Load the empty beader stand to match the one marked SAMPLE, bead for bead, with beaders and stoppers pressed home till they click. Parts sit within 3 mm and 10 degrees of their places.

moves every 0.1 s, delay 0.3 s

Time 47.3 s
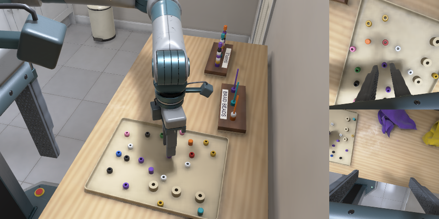C543 R461574295499600500481500402128e404533238 L505654380500600501520501402029e493578463

L499506501
L500512502
L500518502
L501517501
L500514501
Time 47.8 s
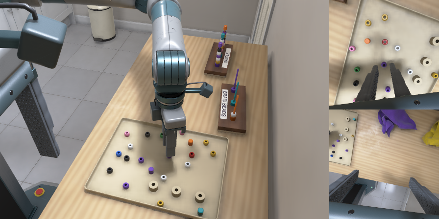C543 R461574295499600500481500402128e404533238 L505654380500600501520501402029e493578463

L498509501
hold
hold
hold
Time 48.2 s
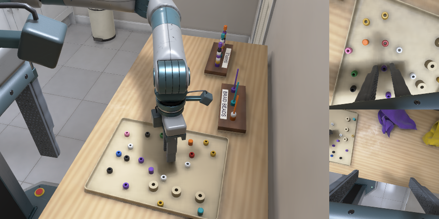C543 R461574295499600500481500402128e404533238 L505661380500600501520501402029e492582463

L500499501500500500471
hold
hold
L499499501
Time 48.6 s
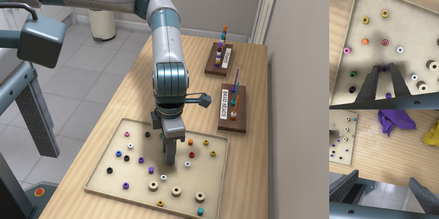C543 R461574295499600500481500402128e404533238 L505662380500600501520501402029e492582463

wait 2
L499489501
L501477502
L511465509
L521462517
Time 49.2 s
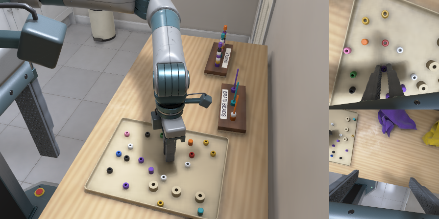C543 R461574295499600500481500402128e404533238 L505662380500600501520501402015e492582463

L534463525
L540467529
L545470532
L547471533
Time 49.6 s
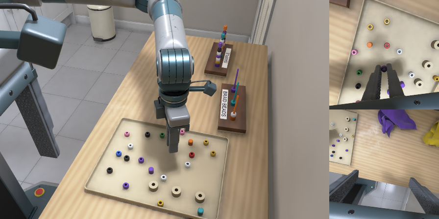C543 R461574295499600500481500402128e404533238 L508652382500600501520501402015e493577465

L548470533
L548469533
L548470532
L548472533500500499500
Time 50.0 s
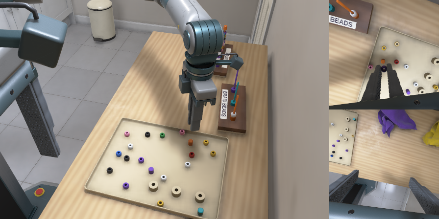C543 R461574295499600500481500402128e404533238 L524641392499600500519501402015e492570471

L549477534
L547482534
L536489526
L522494516
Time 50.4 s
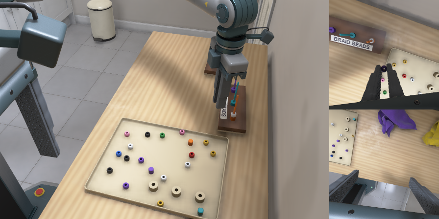C543 R461574295499600500481500402128e404533238 L541631403499600500520500402015e492565472

hold
hold
L499499501
hold
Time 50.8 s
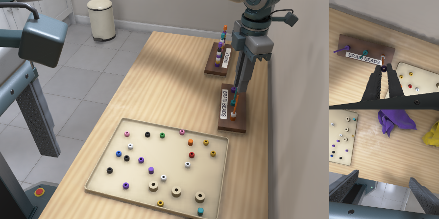C543 R461574295499600500481500402128e403533238 L555626413499600500520500402015e492562469

hold
L498502501
L497506501
L496511501
L495515501
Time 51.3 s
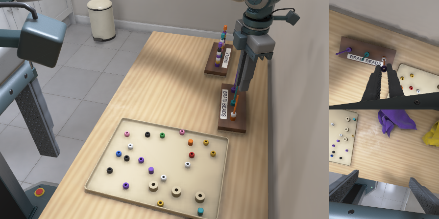C543 R461574295499600500481500402128e403533238 L556626413500600500520500402015e492562469

L496518501
L497520501
L498528502
L499537502
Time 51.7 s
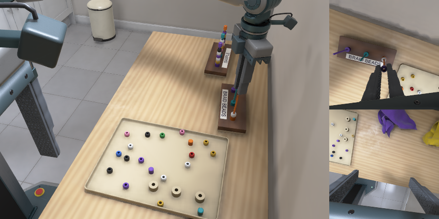C543 R461574295499600500481500402128e403533238 L555630413500600500520501402015e492564470

L499541502
L499539501
L499527501
L499515501500500499514
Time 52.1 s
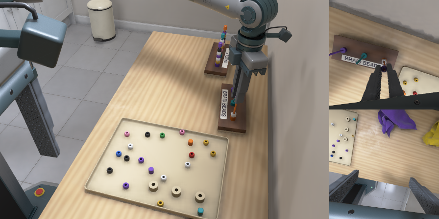C543 R461574295499600500481500402128e403533238 L555639413500600501520501402015e492569470

L499505501
hold
hold
hold
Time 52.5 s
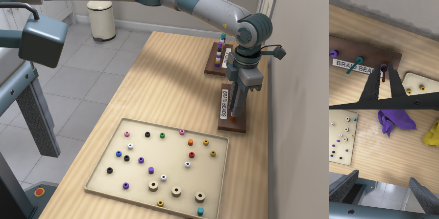C543 R461574295499600500481500402128e403533238 L555651414500600501519501402029e492575470

hold
L499495501
L498489500
L498479500
L498470500
L498460501
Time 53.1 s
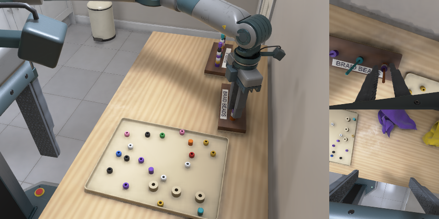C543 R461574295499600500481500402128e403533238 L555650414500600501520501402029e492575470

L496455501
L481463498
L465478494e496488518
L449499491e494498524
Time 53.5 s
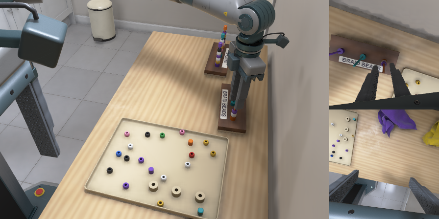C543 R461574295499600500481500402128e403533238 L555640413500600501519500402029e492570471

L441513490
L436522488
L435524487
L435524485
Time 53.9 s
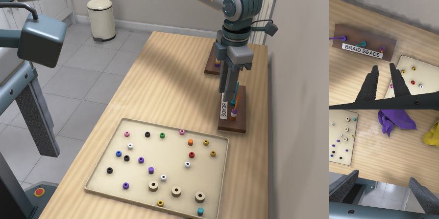C543 R461574295499600500481500402128e403533238 L543633411501600501519500402029e491565477

L436525483
L436525484
L437525485
L438525488
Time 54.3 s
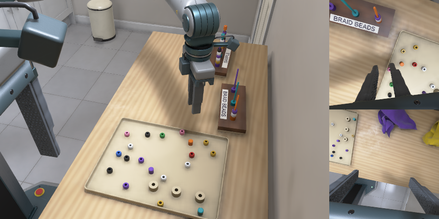C543 R461574295499600500481500402128e404533238 L520642407501600501520501402029e488569485

L441523489
L456517493e500512497
L473509496e501504496
Le500502499
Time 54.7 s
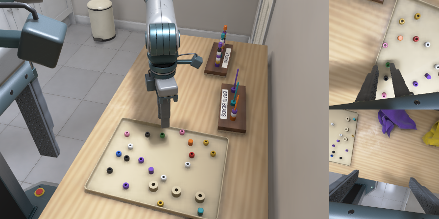C543 R461574295499600500481500402128e404533238 L499651402501600501520501402029e488575485

hold
hold
L499500501
hold
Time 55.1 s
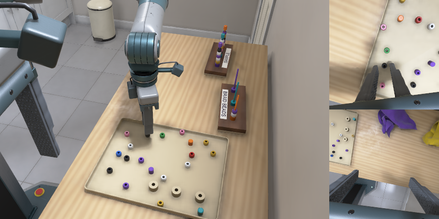C543 R461574295499600500481500402128e404533238 L489654400501600501520500402029e488578484

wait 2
L499505500
L498512500
L498517500
L498518501
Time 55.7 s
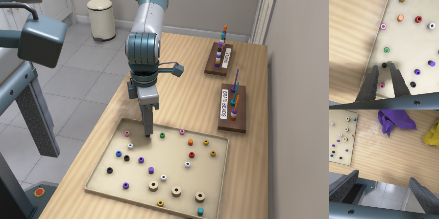C543 R461574295499600500481500402128e404533238 L489654400500600501520501402029e488578484

L498514501
L499509501
L499504501
hold
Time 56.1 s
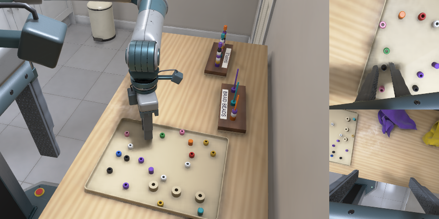C543 R461574295499600500481500402128e404533238 L489660400500600501519501402029e487582484

hold
L499499501500500500471
hold
hold
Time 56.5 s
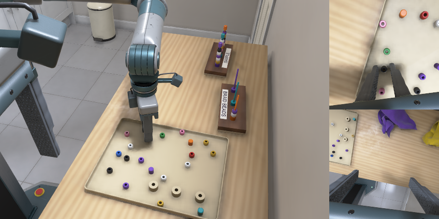C543 R461574295499600500481500402128e404533238 L489662400500600501519501402029e487583484

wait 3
L500489501
L502479502
L512469504
L524466506
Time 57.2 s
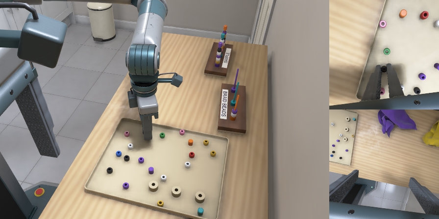C543 R461574295499600500481500402128e404533238 L489662400500600501519501402014e487583484

L538468508
L546472510
L552474512
L554474513
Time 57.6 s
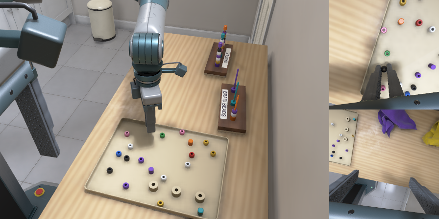C543 R461574295499600500481500402128e404533238 L493653401500600501519501402014e488578485

L554473513
Re501500501 L554473513e504483492
L554474512e505482488
L554475512e506486484
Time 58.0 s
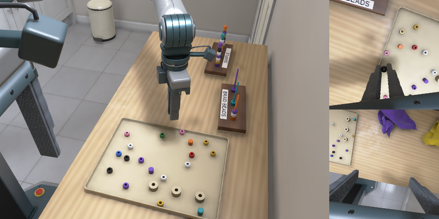C543 R461574295499600500481500402128e404533238 L511644404499600500519501402014e488572485

L554476512e507489479
L554478512e507490476
L556482513
L555485514
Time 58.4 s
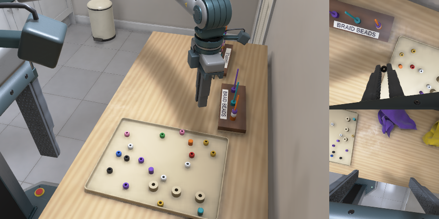C543 R461574295499600500481500402128e403533238 L530635408499600500519501402014e489566482

L541489511
L524493507
L509497503
hold
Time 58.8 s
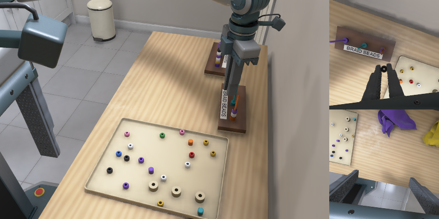C543 R461574295499600500481500402128e403533238 L550628412499600500519500402014e492563473

hold
L499499501
hold
L499501501
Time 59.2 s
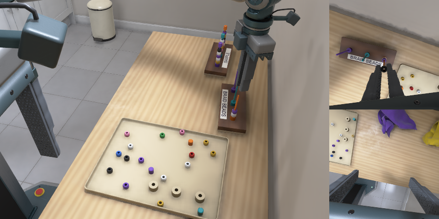C543 R461574295499600500481500402128e403533238 L557626414500600501519501402014e492562469

L497509501
L496517502
L496521502
L498521502
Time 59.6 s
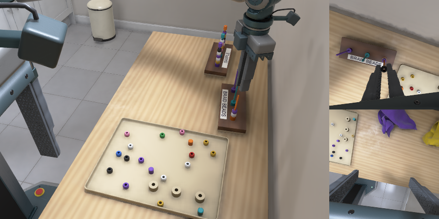C543 R461574295499600500481500402128e403533238 L557627414500600501519501402014e492562469

L497525500
L495530499
L495532499
L497529500
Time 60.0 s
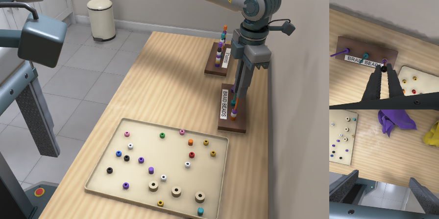C543 R461574295499600500481500402128e403533238 L556634414500600501519501402014e492565470

L498521500
L499512500499500500515
hold
L499500501
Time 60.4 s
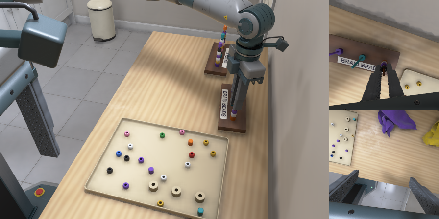C543 R461574295499600500481500402128e403533238 L555645413500600501520501402014e492571470

hold
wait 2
L499492501
L499482501
L498464501
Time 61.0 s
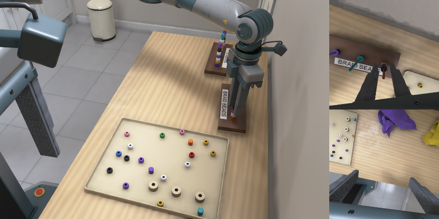C543 R461574295499600500481500402128e403533238 L555647413500600500520500402029e492573470

L495451500
L492451493
L489464484
L485491472
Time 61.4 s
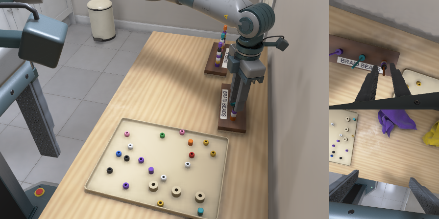C543 R461574295499600500481500402128e403533238 L555642413500600500520500402029e492570471

L481514465
L478529462
L476533462
L476533463
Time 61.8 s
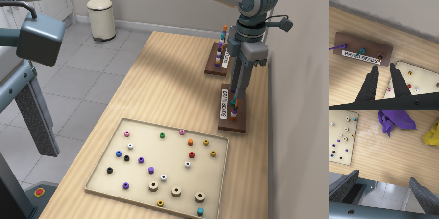C543 R461573295499600500481500402128e403533238 L552629408500600500520500402029e492563469

L476533463
L477535463
L479535465
L485528476
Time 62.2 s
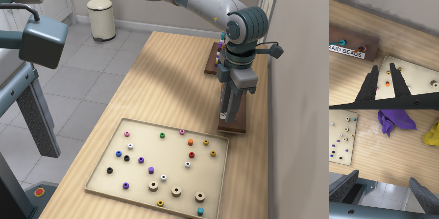C543 R461574295499600500481500402128e403533238 L544640395500600500520500402029e493569463

L490517488
L496507498
hold
hold
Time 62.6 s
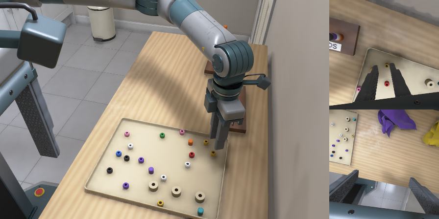C543 R461574295499600500481500402128e403533238 L537652383500600501519501402029e494576455

hold
L499499500
hold
hold
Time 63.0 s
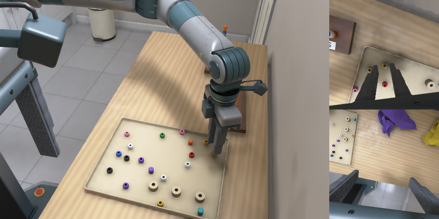C543 R461574295499600500481500402128e403533238 L536654382500600500520500402029e493577455

L499506501
L500512501
L499518501
L499518501
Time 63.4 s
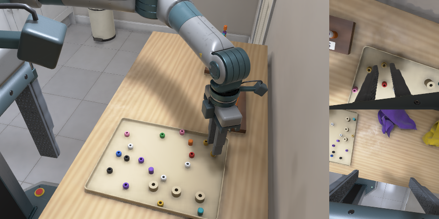C543 R461574295499600500481500402128e403533238 L536654382500600500520500402029e493577455

L499513501
L499508501
hold
hold
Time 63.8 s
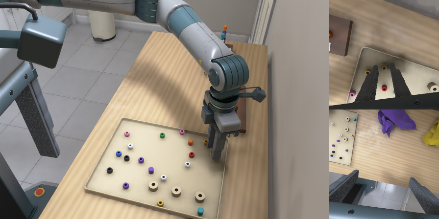C543 R461574295499600500481500402128e403533238 L536660381500600500519500402029e493581454

hold
L499499502500500500471
hold
hold
hold
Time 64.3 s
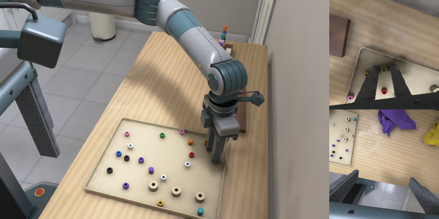C543 R461574295499600500481500402128e403533238 L536662381500600500520500402029e493582454

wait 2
L499488501
L499477501
L501464505
L504459511
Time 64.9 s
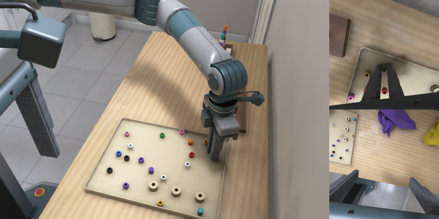C543 R461574295499600500481500402128e403533238 L536662382500600500520500402014e493582454

L511458521
L519462531
L524465539
L525466541
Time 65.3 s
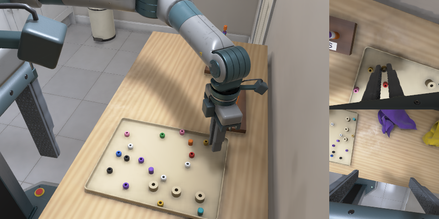C543 R461574295499600500481500402128e403533238 L536652383500600500520500402014e494576456

L525467542
L525468541
L525470543
L525472542
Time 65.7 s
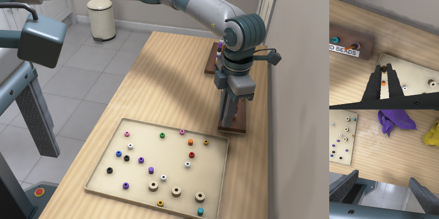C543 R461574295499600500481500402128e403533238 L544639395500600500520500402014e493569463

L518481533
L510490520
L503497509
hold
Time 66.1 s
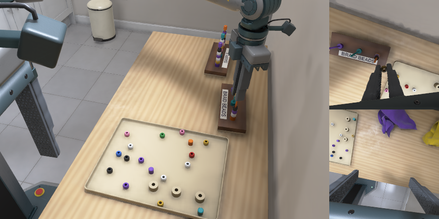C543 R461574295499600500481500402128e403533238 L554629409499600500519500402014e493563468

hold
hold
hold
L498502500
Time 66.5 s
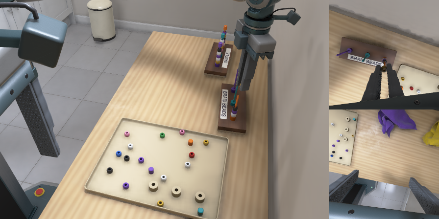C543 R461574295499600500481500402128e403533238 L557626414500600500520500402014e492562469

L497506499
L495512499
L494516499
L495518500
L497518501
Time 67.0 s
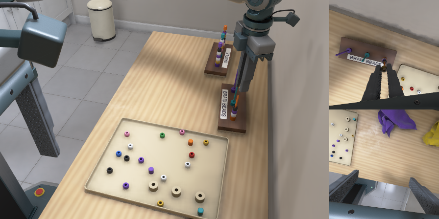C543 R461574295499600500481500402128e403533238 L557628414500600500520500402014e492563469

L498520502
L498522501
L498523501
L498522501
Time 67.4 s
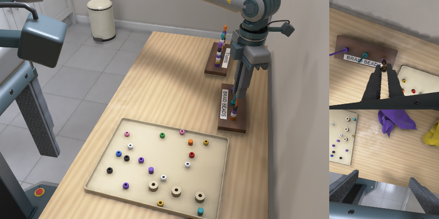C543 R461574295499600500481500402128e403533238 L555634413499600500520500402014e492566470

L498515501
L498509501500500499515
L498504501
hold
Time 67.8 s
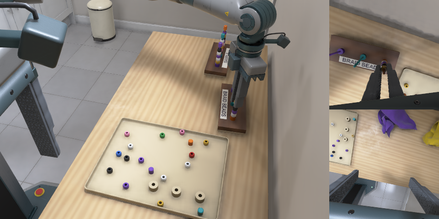C543 R461574295499600500481500402128e403533238 L555643414500600500520500402014e492570470

hold
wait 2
L499493500
L499486500
L499472500
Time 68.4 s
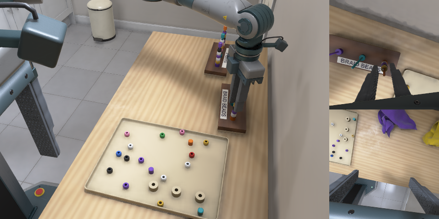C543 R461574295499600500481500402128e403533238 L555644414500600500520500402029e492572471

L497463498
L484466491e501481502
L468479483e499488505
L453498477e499499509
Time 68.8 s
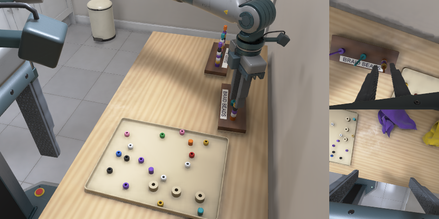C543 R461574295499600500481500402128e403533238 L555639413500600500520500402029e492570471

L447511473e498506508
L444519471
L443522470
L442523469
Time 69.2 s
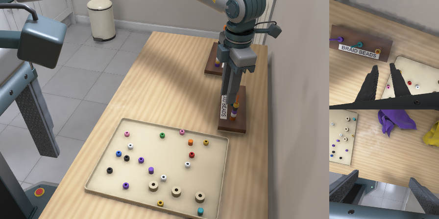C543 R461574295499600500481500402128e403533238 L544633407501600501520500402029e492565474

L442522470
L441521470
L441520470
L441520469
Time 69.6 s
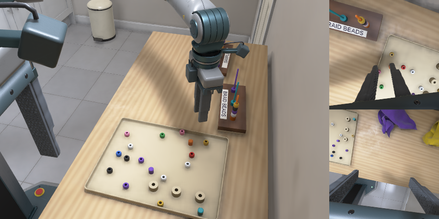C543 R461574295499600500481500402128e403533238 L524640397501600501520500402029e491568475

L442520469
L443520469
L446518472
L460514480
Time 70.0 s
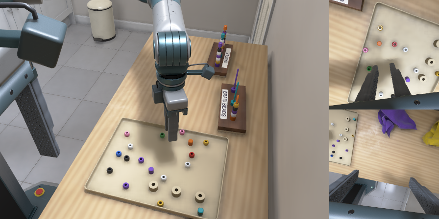C543 R461574295499600500481500402128e403533238 L503648386501600501520500402029e492573470

L476508489
L490503496
hold
hold
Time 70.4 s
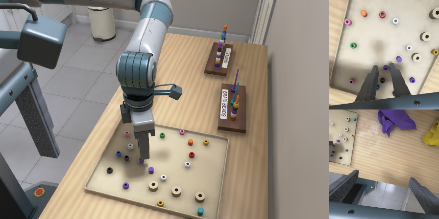C543 R461574295499600500481500402128e403533238 L487654377501600501520500402029e493579461

L499499501
hold
L499500501
L500505501
L501512501
